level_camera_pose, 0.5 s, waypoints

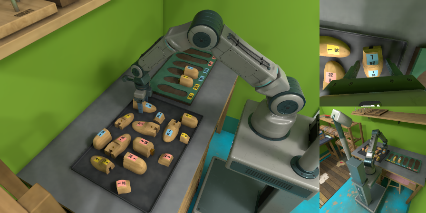R -84 778 790, 0 100 0, 26 0 97, 76. Base. Camera 802, 0 71 71, 100 0 0
R479695448500600500526500597076 B500500500

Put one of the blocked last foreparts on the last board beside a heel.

R479695448500600500527500596060
